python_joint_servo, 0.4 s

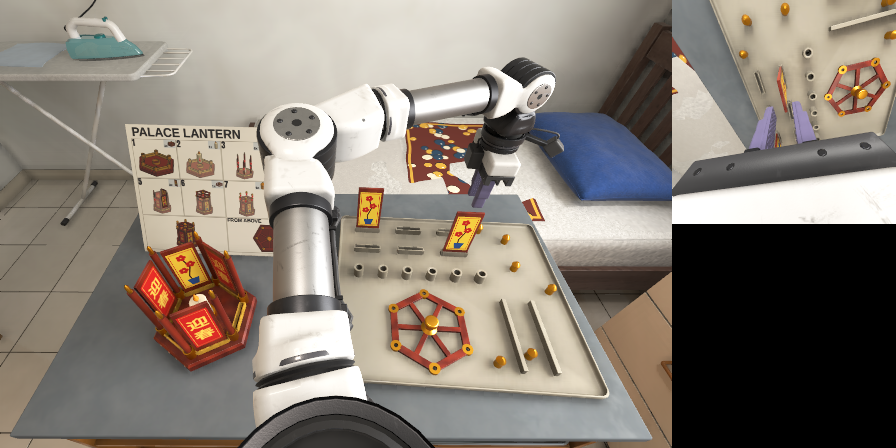R joints -13 102 90 84 78 91 23, 741 -282 199, 0 0 -100, -100 6 0, 24. Torso joints 634. Base. Head 0 47. Camera 250 0 645, 68 0 -73, 0 -100 0
arm.servo_j([-0.232, 1.783, 1.578, 1.468, 1.359, 1.587, 0.393])
arm.gripper.move(0.024)
torso.move(0.634)
base.move(0.000, 0.000, 0.000)
head.move(0.001, 0.822)

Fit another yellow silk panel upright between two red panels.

arm.servo_j([-0.225, 1.758, 1.601, 1.473, 1.385, 1.556, 0.385])
